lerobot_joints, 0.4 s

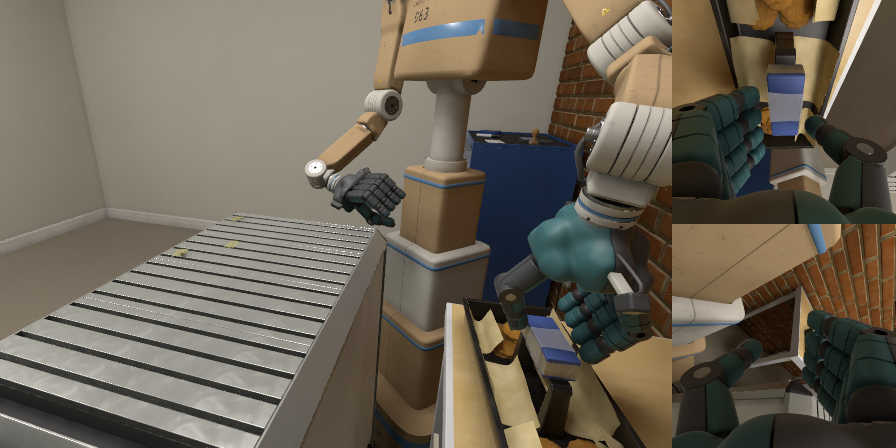R joints 6 -2 50 60 -100 -103, 222 17 11, -45 85 -28, 29 44 85, 56, tips 0 -43 180, 43 39 183, 14 39 183, -14 39 183, -43 39 183. L joints 12 45 50 -126 86 -64, 352 579 31, -15 -22 -96, 79 -62 2, 56, tips 0 42 180, 43 -40 183, 14 -40 183, -14 -40 183, -43 -40 183. Torso joints 744. Camera 831 811 326, -45 -82 -34, -88 48 2
{"right_j1.pos": 5.7, "right_j2.pos": -2.3, "right_j3.pos": 50.4, "right_j4.pos": 59.5, "right_j5.pos": -100.0, "right_j6.pos": -103.0, "right_grip.pos": 36, "right_thumb_x.pos": 0.0, "right_thumb_y.pos": -42.9, "right_thumb_z.pos": 180.5, "right_index_x.pos": 42.7, "right_index_y.pos": 38.9, "right_index_z.pos": 183.3, "right_middle_x.pos": 14.2, "right_middle_y.pos": 38.9, "right_middle_z.pos": 183.3, "right_ring_x.pos": -14.2, "right_ring_y.pos": 38.9, "right_ring_z.pos": 183.3, "right_little_x.pos": -42.7, "right_little_y.pos": 38.9, "right_little_z.pos": 183.3, "left_j1.pos": 11.9, "left_j2.pos": 44.6, "left_j3.pos": 50.2, "left_j4.pos": -125.7, "left_j5.pos": 86.4, "left_j6.pos": -64.3, "left_grip.pos": 36, "left_thumb_x.pos": 0.0, "left_thumb_y.pos": 41.6, "left_thumb_z.pos": 180.1, "left_index_x.pos": 42.7, "left_index_y.pos": -40.3, "left_index_z.pos": 183.4, "left_middle_x.pos": 14.2, "left_middle_y.pos": -40.3, "left_middle_z.pos": 183.4, "left_ring_x.pos": -14.2, "left_ring_y.pos": -40.3, "left_ring_z.pos": 183.4, "left_little_x.pos": -42.7, "left_little_y.pos": -40.3, "left_little_z.pos": 183.4, "t1.pos": 743.7}

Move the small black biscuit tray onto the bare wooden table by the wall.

{"right_j1.pos": 5.8, "right_j2.pos": -2.3, "right_j3.pos": 50.2, "right_j4.pos": 59.5, "right_j5.pos": -99.9, "right_j6.pos": -103.0, "right_grip.pos": 36, "right_thumb_x.pos": 0.0, "right_thumb_y.pos": -43.1, "right_thumb_z.pos": 180.4, "right_index_x.pos": 42.7, "right_index_y.pos": 38.5, "right_index_z.pos": 183.1, "right_middle_x.pos": 14.2, "right_middle_y.pos": 38.5, "right_middle_z.pos": 183.1, "right_ring_x.pos": -14.2, "right_ring_y.pos": 39.0, "right_ring_z.pos": 183.1, "right_little_x.pos": -42.7, "right_little_y.pos": 38.5, "right_little_z.pos": 183.1, "left_j1.pos": 6.6, "left_j2.pos": 51.1, "left_j3.pos": 65.4, "left_j4.pos": -118.5, "left_j5.pos": 93.1, "left_j6.pos": -56.0, "left_grip.pos": 47, "left_thumb_x.pos": 0.0, "left_thumb_y.pos": 52.6, "left_thumb_z.pos": 180.1, "left_index_x.pos": 42.7, "left_index_y.pos": -47.9, "left_index_z.pos": 183.7, "left_middle_x.pos": 14.2, "left_middle_y.pos": -47.9, "left_middle_z.pos": 183.7, "left_ring_x.pos": -14.2, "left_ring_y.pos": -47.9, "left_ring_z.pos": 183.7, "left_little_x.pos": -42.7, "left_little_y.pos": -47.9, "left_little_z.pos": 183.7, "t1.pos": 743.8}
